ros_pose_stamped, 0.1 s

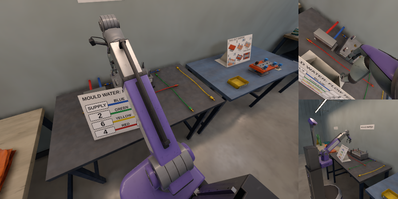R 581 -54 340, -34 11 -93, 91 -22 -36, 46, tips 15 16 122, 24 77 123, 6 78 123, -9 32 79, -18 32 71. Base. Camera 19 124 703, 53 -40 -75, -60 -80 0
pose: {position: {x: 0.5815, y: -0.0542, z: 0.3401}, orientation: {x: -0.774, y: -0.606, z: 0.102, w: 0.152}}
gripper: {position: 0.0462}
thumb: {thumb_x: 0.0152, thumb_y: 0.0163, thumb_z: 0.1222}
index: {index_x: 0.0238, index_y: 0.0774, index_z: 0.1230}
middle: {middle_x: 0.0059, middle_y: 0.0777, middle_z: 0.1230}
ring: {ring_x: -0.0087, ring_y: 0.0315, ring_z: 0.0786}
little: {little_x: -0.0182, little_y: 0.0323, little_z: 0.0707}
base: {forward: 0.0000, left: 0.0000, turn_left: 0.000}

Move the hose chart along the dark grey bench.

pose: {position: {x: 0.5557, y: -0.0253, z: 0.3124}, orientation: {x: -0.775, y: -0.585, z: 0.130, w: 0.202}}
gripper: {position: 0.0416}
thumb: {thumb_x: 0.0157, thumb_y: 0.0204, thumb_z: 0.1212}
index: {index_x: 0.0233, index_y: 0.0707, index_z: 0.1225}
middle: {middle_x: 0.0059, middle_y: 0.0714, middle_z: 0.1221}
ring: {ring_x: -0.0087, ring_y: 0.0310, ring_z: 0.0761}
little: {little_x: -0.0174, little_y: 0.0323, little_z: 0.0693}
